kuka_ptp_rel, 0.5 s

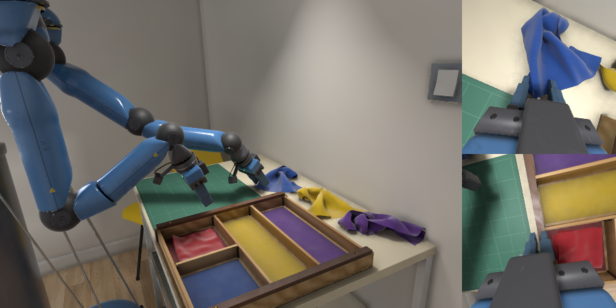R joints -1 -6 129 0 -101 1, 447 -214 879, 37 0 -93, -1 -100 0, 10. L joints -30 46 35 -30 -57 56, 720 -51 818, 57 15 -81, 25 -97 0, 40. Torso joints 647. Base. Camera 195 -1021 1286, 37 88 -31, 91 -41 -7

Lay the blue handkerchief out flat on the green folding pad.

L: PTP_REL {A1 0.07, A2 1.66, A3 -4.57, A4 -0.72, A5 2.89, A6 1.85}
